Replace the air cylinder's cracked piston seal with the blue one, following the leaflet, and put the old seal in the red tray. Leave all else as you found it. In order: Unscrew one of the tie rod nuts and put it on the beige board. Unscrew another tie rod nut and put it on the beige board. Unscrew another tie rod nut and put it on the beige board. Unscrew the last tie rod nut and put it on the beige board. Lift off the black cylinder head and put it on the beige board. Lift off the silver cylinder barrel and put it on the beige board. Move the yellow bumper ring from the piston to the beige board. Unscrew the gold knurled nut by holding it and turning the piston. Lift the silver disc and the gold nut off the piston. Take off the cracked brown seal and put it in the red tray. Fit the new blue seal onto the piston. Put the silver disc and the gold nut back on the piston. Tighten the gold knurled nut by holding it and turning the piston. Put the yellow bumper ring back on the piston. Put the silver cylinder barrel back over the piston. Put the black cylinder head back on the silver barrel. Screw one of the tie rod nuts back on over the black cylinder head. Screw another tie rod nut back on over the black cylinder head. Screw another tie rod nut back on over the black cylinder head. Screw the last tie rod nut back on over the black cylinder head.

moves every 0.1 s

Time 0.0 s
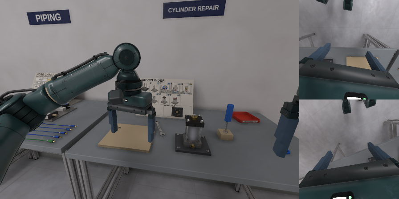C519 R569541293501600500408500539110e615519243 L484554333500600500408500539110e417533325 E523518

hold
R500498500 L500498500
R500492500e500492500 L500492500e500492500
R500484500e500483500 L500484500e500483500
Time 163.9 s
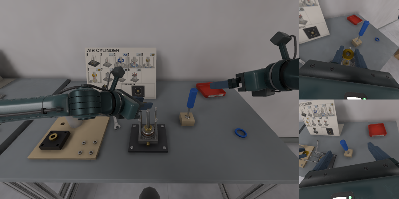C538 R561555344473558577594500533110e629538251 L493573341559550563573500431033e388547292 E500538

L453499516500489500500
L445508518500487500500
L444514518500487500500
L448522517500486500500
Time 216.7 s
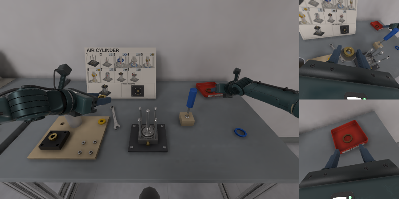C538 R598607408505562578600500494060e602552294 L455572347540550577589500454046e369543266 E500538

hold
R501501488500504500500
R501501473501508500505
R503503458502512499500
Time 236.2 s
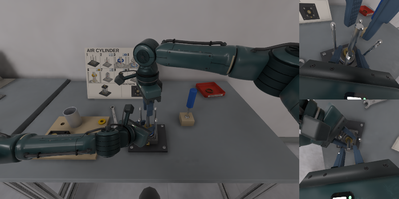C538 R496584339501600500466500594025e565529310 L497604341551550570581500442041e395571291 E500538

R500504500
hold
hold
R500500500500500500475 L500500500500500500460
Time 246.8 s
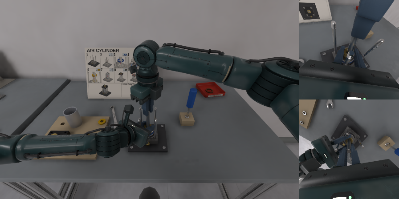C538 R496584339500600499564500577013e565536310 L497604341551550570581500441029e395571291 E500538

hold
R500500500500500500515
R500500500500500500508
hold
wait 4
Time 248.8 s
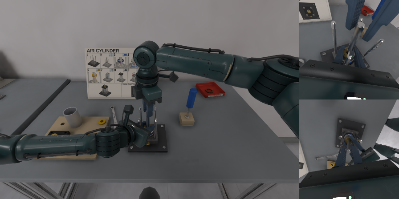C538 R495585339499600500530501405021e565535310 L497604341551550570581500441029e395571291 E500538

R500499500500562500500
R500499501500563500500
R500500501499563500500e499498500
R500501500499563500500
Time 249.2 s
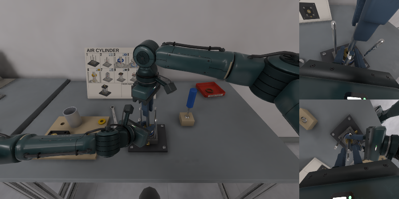C538 R495584339500600500445500417021e565533310 L497604341551550570581500441029e395571291 E500538

R500500500500563500500e502496499
R500500500501563500500
R500499500500562500500e501494499
R500499500500562500500
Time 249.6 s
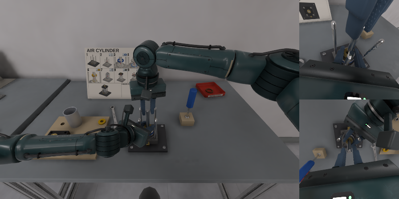C538 R496584339500600501400500492021e565532310 L497604341551550570581500441029e395571291 E500538

R500499500500563500500
R500501500500562500500e501495499
R500500500500563500500
R500499500500557500500
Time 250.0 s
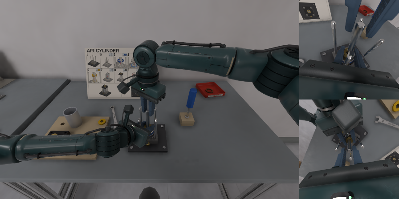C538 R496584339501600500431500572021e565530310 L497604341551550570581500441029e395571291 E500538

R500500499500547500500
R500501500500533500500
R500501500500518500500
R500500500500507500479
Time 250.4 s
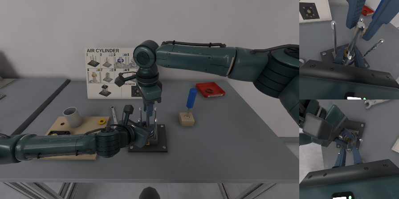C538 R496584339501600500465500594021e565529310 L497604341551550570581500441029e395571291 E500538

R500500500500502500500
hold
hold
R500500500500487500500e499498500
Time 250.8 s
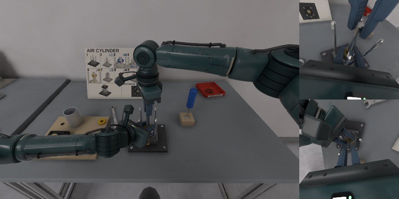C538 R496584339501600500465500594013e565529310 L497604341551550570581500441029e395571291 E500538

R500500500500463500500
R500500500500444500500
R500501500500438500500e499504501
R499500500500437500500
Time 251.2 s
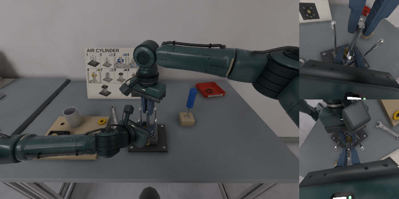C538 R496584339500600501409500542013e565530310 L497604341551550570581500441029e395571291 E500538

R499500500500437500500 L499501500
R500500500500438500500e501502500
R500500500500437500500 L500501500
R500500500500437500500
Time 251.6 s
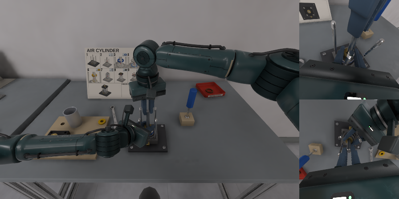C538 R495584340500600501410500456013e565531310 L497604341551550570581500442029e395571291 E500538

R500500500500437500500
R500500500500437500500e501503500
R500500500500437500500
R500500500500437500500
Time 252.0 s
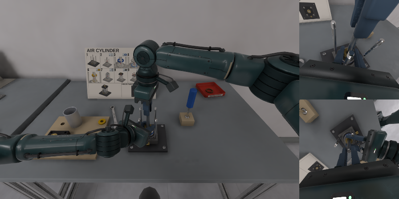C538 R495584339499600500479500402013e565533310 L497604341551550570581500442029e395571291 E500538

R501500500500437500500e501502500 L500501501
R501500500500437500500
R501500500500437500500
R501500500500437500500e500500500 L500501501
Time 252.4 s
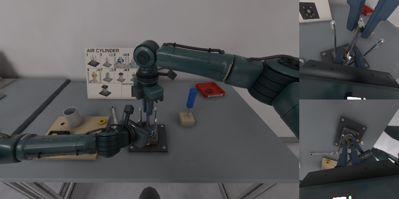C538 R495584339499600500563500423013e565535310 L497605341551550570581500441029e395571291 E500538

R500500500500438500500
R500500501500438500500
R500500501500437500500 L499501500
R500500501500437500500e500500500
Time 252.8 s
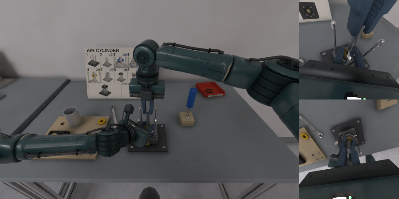C538 R496584339500600499600500501013e565536310 L497604341551550570581500442029e395571291 E500538

R500500500500437500500
R500500500500443500500
R501500500500452500500
R501500500500467500500
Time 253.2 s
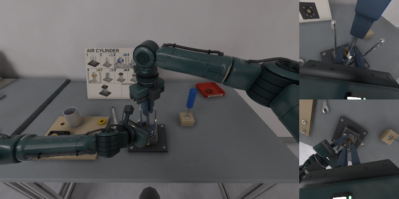C538 R496584339500600499572500569013e565536310 L497605341551550570581500442029e395571291 E500538

R501501500500482500500
R501501500500493500500
hold
R500501500500499500500
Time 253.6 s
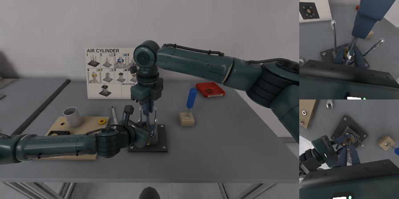C538 R496584339500600499564500576013e565537311 L497605341551550570581500441029e395571291 E500538

hold
hold
R500501500500500500515
R500501500500500500508
hold
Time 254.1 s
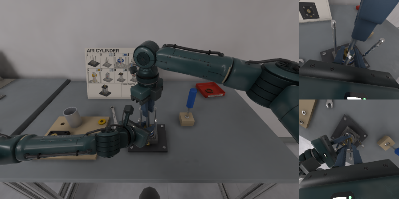C538 R496585339501600500564500576021e565537311 L497605341551550570581500441029e395571291 E500538

hold
R500500500500513500500e502496499
R500500500500537500500
R500499501500556500500
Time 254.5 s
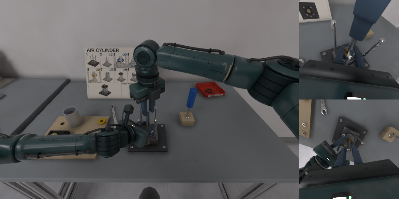C538 R496584339500600499586500551021e565535310 L497604341551550570581500441029e395571291 E500538

R499500501500562500500e499497500
R500500501500562500500
R500500500500562500500
R500500500500562500500e500499500
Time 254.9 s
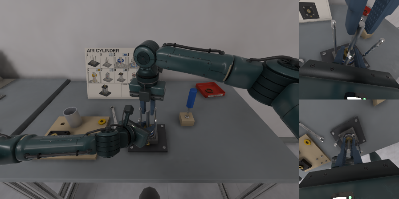C538 R496584339500600500593500465021e565535310 L497605341551550570581500441029e395571291 E500538

R500500500500563500500
R500500500500563500500e502496499
R500500500500563500500
R499500501500563500500
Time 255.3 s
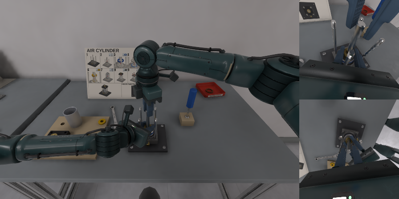C538 R495584339499600500530500405021e565534310 L497605341551550570581500441029e395571291 E500538

R499500501500562500500e498495500
R500500500500562500500
R500500500500563500500
R499500499500563501500
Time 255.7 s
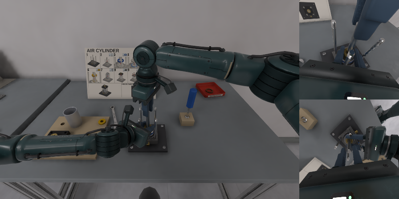C538 R495584339500600501445501417021e565533310 L497605341551550570581500441029e395571291 E500538

R500500500500563500500e499497500
R500500500500563500500
R500500501500562500500e500493499
R500500500500563500500
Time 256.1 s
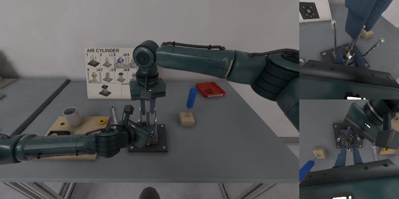C538 R496584339501600501400501492021e565532310 L497605341551550570581500441029e395571291 E500538

R500500500500562500500
R500501500500562501500e500497500
R500500500500563501500
R500499500500557500500
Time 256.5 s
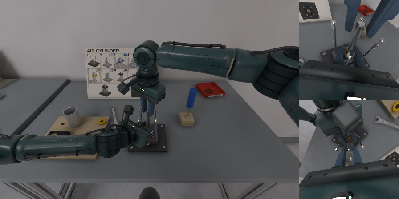C538 R496584339500600500431500572021e565530310 L497605341551550570581500441029e395571291 E500538

R500500500500548500500e500495499
R500500501500533500500
R500500501500518500500
R500500500500507500479
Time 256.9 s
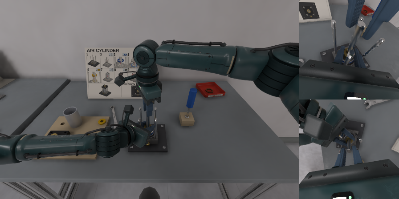C538 R496584339501600500466500594021e565529310 L497605341551550570581500441029e395571291 E500538

hold
hold
L500501501
R500500500500486500500
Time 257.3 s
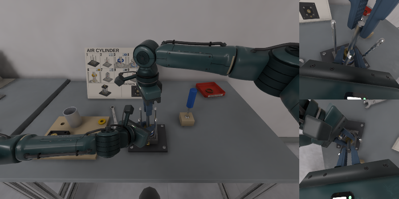C538 R496584339501600500465500594013e565529310 L497605341551550570581500441029e395571291 E500538

R500501500500463500500
R500501500500445500500
R500500500499438500500e501503500
R500501499499436500500 L500501500
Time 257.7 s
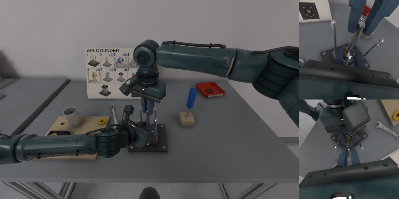C538 R496584339500600501409500542013e565530310 L497605341551550570581500442029e395571291 E500538

R500501499500437500500
R500501500500438500500e501502500 L500502501
R500501500500438500500
R501501500500437500500
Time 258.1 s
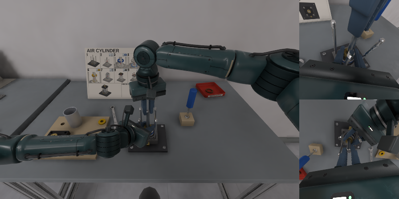C538 R495584339500600501410500456013e565532310 L497605341551550570581500441029e395571291 E500538

R501501500500437500500 L500502500
R501501500500437500500e501502500
R501501500500437499500
R501501500500437499500
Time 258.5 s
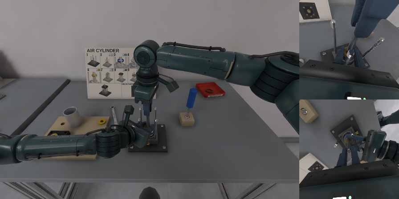C538 R495584339499600500479500402013e565533310 L497605341551550570581500441029e395571291 E500538

R501501501500437500500
R501501501500437500500e501503500 L499501501
R501501500500437500500
R501501500500438499500
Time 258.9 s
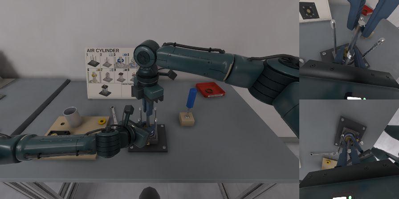C538 R495584339499600500563500422013e565535310 L497605341551550570581500441029e395571291 E500538

R501501500500437499500e499499500
R501500501500436500500
R501500501500437500500
R501500501500438500500
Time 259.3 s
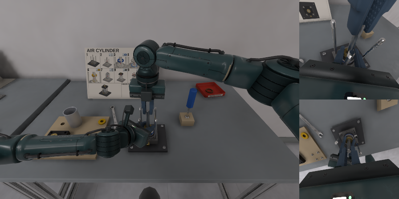C538 R496584339500600499600500501013e565535310 L497605341551550570581500441029e395571291 E500538

R500500500500438500500e500500500
R500500500500442500500
R500500500500452500500
R500500500500467500500
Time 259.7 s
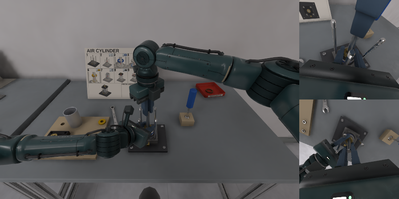C538 R496584339500600499572500569013e565536310 L497605341551550570581500441029e395571291 E500538

R500500500500482500500 L499501501
R501500500500493500500
R501500500500498500500
hold
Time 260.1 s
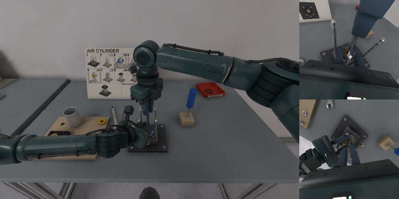C538 R496584339500600500564500576013e565537311 L497605341551550570581500441029e395571291 E500538

hold
R500500500500500500514
R500500500500500500508
hold
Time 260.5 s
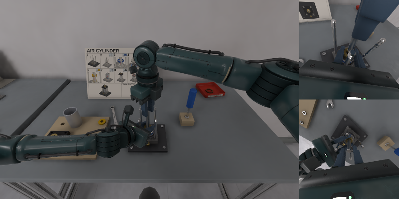C538 R496584339500600500564500577021e565537311 L497605341551550570581500441029e395571291 E500538

hold
R500500501500504500500
R500500501500525500500
R500500500500548500500e499495500
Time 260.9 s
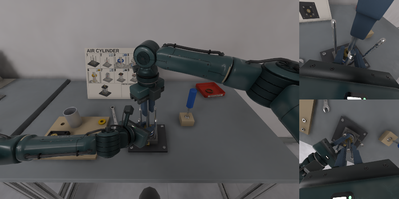C538 R496584339500600500580500560021e565537311 L497605341551550570581500441029e395571291 E500538

R500500500500560500500
R500500500500562500500
R500501500500562500500
R499501500500563500500e499497500
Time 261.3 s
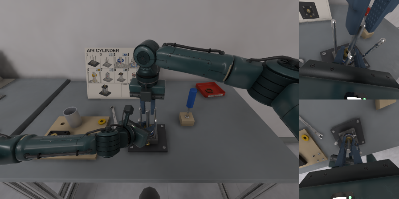C538 R496584339500600500597500476021e565536310 L497605341551550570581500441029e395571291 E500538

R499501500500563500500
R500500500500563500500
R500500500500563500500e499496500
R500500501500562500500
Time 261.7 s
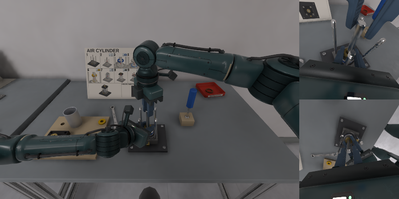C538 R495584339500600500541500409021e565534310 L497605341551550570581500441029e395571291 E500538

R500500500500562500500
R500500500500563500500
R500500500500563500500e502497499
R500500500500563500500
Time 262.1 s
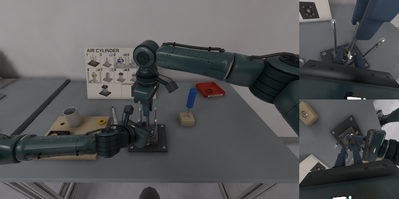C538 R495584339500600501454501411021e565534310 L497605341551550570581500441029e395571291 E500538

R500500500500562500500e501494499
R500500500500562501500
R500500500500563501500
R500500501500563500500e498495500
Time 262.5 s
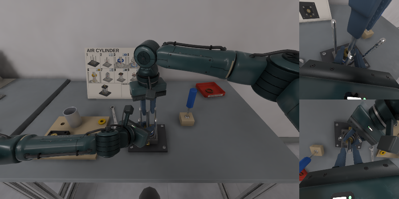C538 R496584339500600501402500481021e565532310 L497605341551550570581500441029e395571291 E500538

R499500501500563500500
R499500500500562500500
R500501500500563500500
R501501501500560500500e500494499
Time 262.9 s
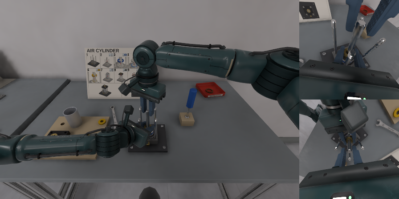C538 R496584339501600501424500565021e565531310 L497605341551550570581500441029e395571291 E500538

R500500501500552500500
R500500500500541501500
R500501499500525501500
R500501500500512500479
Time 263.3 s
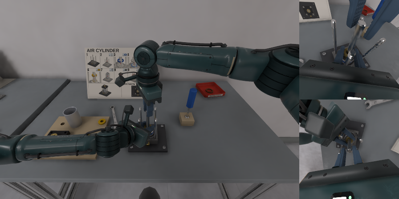C538 R496584339500600500465500594021e565529310 L497605341551550570581500441029e395571291 E500538

hold
hold
hold
R500500499500496500500
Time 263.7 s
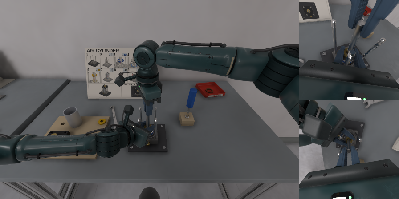C538 R496584339501600500466500594013e565529310 L497605341551550570581500441029e395571291 E500538

R500500499500475500500
R500500499499452500500e501502500 L500501501
R499500499499439500500
R499500499500437500500
